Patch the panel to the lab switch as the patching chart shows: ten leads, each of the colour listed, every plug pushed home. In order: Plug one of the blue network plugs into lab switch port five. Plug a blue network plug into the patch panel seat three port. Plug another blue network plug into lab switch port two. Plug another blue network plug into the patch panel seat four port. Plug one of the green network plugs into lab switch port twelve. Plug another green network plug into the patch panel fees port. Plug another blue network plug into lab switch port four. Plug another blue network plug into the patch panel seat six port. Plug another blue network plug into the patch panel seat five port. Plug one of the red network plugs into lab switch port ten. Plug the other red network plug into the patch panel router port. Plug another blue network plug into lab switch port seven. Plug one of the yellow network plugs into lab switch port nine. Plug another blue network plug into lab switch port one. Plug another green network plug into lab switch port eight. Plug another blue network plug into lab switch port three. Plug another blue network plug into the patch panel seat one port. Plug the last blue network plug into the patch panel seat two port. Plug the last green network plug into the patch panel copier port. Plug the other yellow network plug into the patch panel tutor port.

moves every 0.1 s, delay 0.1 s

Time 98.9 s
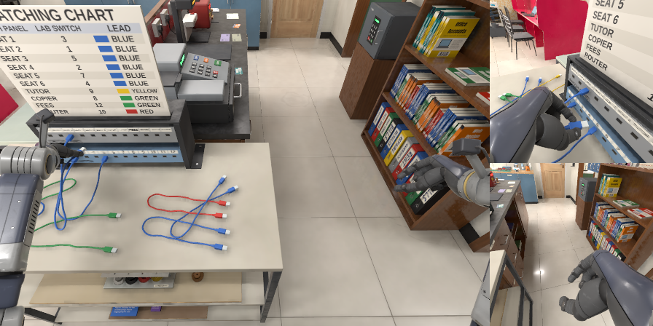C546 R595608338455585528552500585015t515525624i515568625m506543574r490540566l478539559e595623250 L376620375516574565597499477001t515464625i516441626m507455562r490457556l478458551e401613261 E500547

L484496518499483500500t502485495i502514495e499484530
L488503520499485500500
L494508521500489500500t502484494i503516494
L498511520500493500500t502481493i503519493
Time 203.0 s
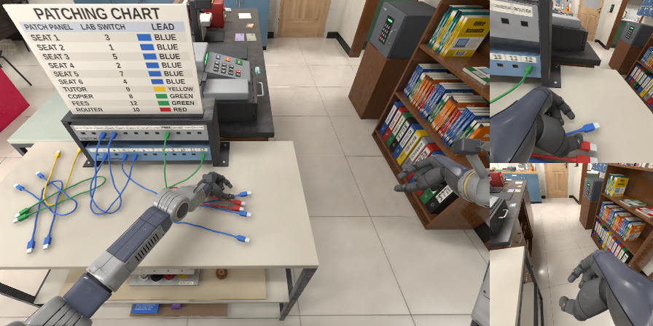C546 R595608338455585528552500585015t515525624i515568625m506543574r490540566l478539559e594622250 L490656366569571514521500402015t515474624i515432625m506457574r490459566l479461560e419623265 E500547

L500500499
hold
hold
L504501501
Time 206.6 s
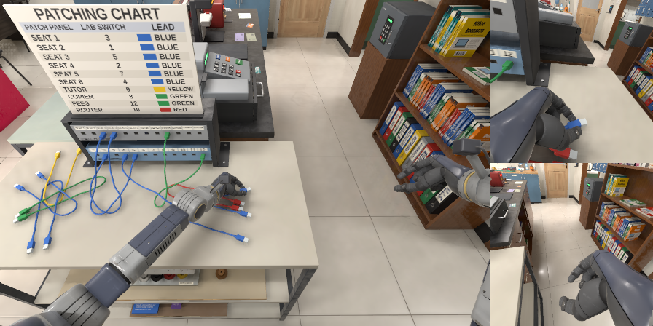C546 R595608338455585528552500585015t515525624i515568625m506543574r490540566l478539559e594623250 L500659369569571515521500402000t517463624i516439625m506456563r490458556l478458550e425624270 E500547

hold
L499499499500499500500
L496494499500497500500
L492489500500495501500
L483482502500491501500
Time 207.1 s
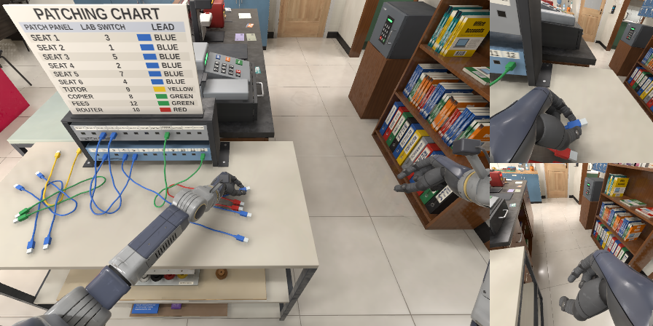C546 R595608338455585528552500585015t515525624i515568625m506543574r490540566l478539559e594623250 L499658369569571517524500403000t517463624i516439625m506456563r490458556l478458550e426625269 E500547

L475476502500487501500
L467472502500485502500e503505490
L462470503500483503500t502485494i502515495m500499500r499499500e500503494
L460469505500482502500t502483493i503517494
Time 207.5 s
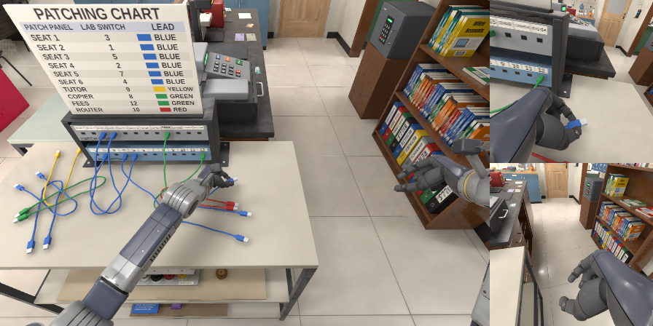C546 R595608338454585528552500585015t515525624i515568625m506543574r490540566l478539559e594622250 L487647371562573530543501410000t517463624i516439625m506456563r490458556l478458550e428627265 E500547

L461469506499483502500t502480491i503520492
L463468506499483503500t502478491i504523491
L464467506499483503500t503476489i505525489
L464468506499482502500t502475488i505527488e492490518
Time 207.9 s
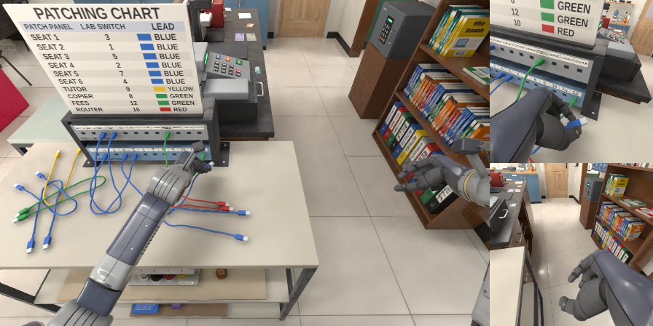C546 R595607338455585528552500585015t515525624i515568625m506543574r490540566l478539559e594622250 L470633374549575544565502424000t517462624i515439625m506455563r490457556l478458550e428627266 E500547

L464469506499482502500e491488520
L462472505499483502500e492488519
L460476504499483502500e493489518
L458482505498483502500t502478491i504524490e493489516
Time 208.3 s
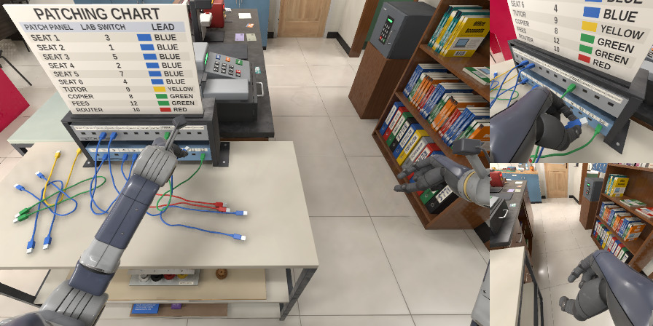C546 R595608338455585528552500585015t515525624i515568625m506543574r490540566l478539559e594622250 L453621377534577554583503444000t518461623i516439625m506455563r490457556l478458550e424622273 E500547

L456488506498483502500t501481492i503521491r500500499e494489514
L455494507498482502500t500489496i502513495m500500499e494490512
L455498507498482502500t500490497i502512496e494491511
L456498507498483502500e495490511
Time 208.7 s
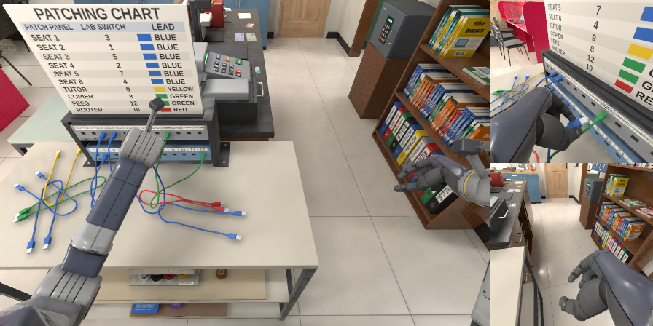C546 R595608338455585528552500585015t515525624i515568625m506543574r490540566l478539559e594622250 L433617381517579559595504468001t518463624i516439625m506455562r490457556l478458550e421618279 E500547

L457499508498483502500e495489513
L464503511499485501500e497488515
L474507515499488501500
L485510517499491501500
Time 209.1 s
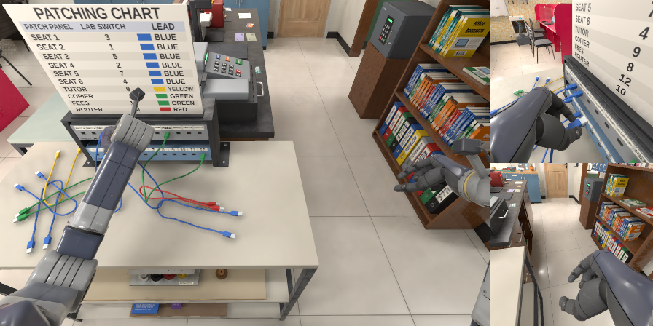C546 R595607338455585528553500585015t515525624i515568625m506543574r490540566l478539559e594623250 L415618385502581559599505491001t518463624i516439625m506455562r490457555l478458550e419613284 E500547

L494513518500494501500t500486495i502512496m500500501
L498510514t500487496i502511497
L499505509500499500500
Lt499488496
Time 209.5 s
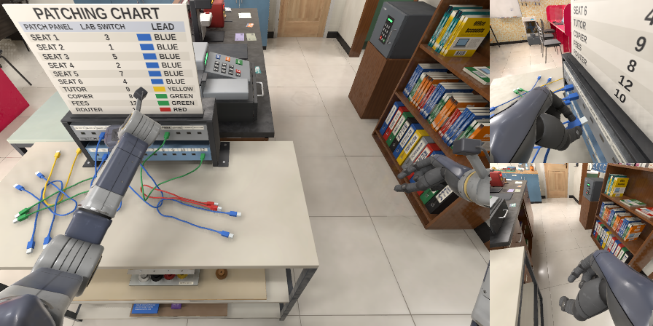C546 R595608338455585528552500585015t515525624i515568625m506543574r490540566l478539559e594622250 L412623392496581558600506498001t518463624i516439625m507455562r490457555l478458550e421610289 E500547

L500499500i502512496
hold
hold
L501501498500503500500
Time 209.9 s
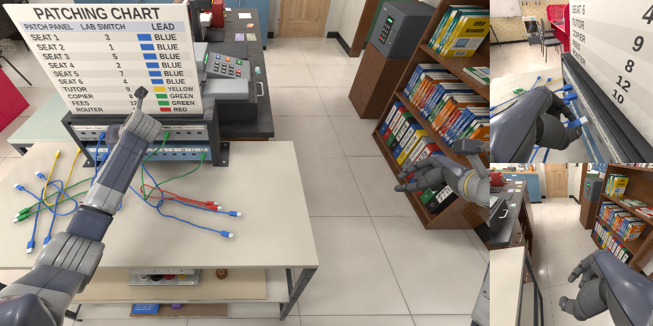C546 R595607338455585528552500585015t515525624i515568625m506543574r490540566l478539559e594622250 L412623393496581558600506498001t518463624i516439625m507455563r490457555l478458550e422609291 E500547

L501501498500506500500
L500500500500505500500
L500499502
hold
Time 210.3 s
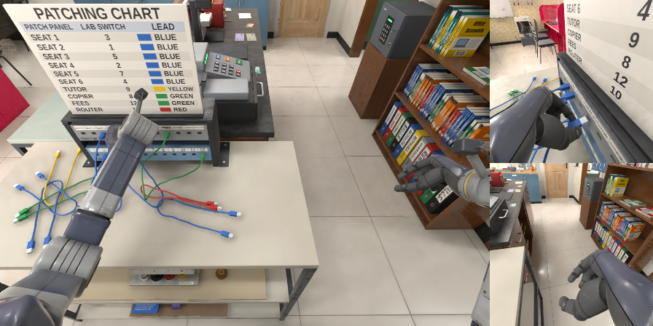C546 R595607338455585528552500585015t515525624i515568625m506543574r490540566l478539559e594622250 L413623393500581558600506492001t518463624i516439625m507455563r490457555l478458550e421610289 E500547

hold
hold
hold
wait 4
L499499499
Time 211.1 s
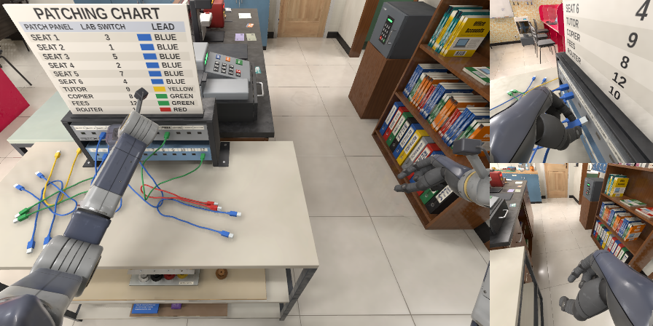C546 R595607338455585528552500585015t515525624i515568625m506543574r490540566l478539559e594622250 L413623394500581558600506492001t518463624i516439625m507455563r490457555l478458550e421610289 E500547

L499499500
L499499501
L499499502
L499499502
hold
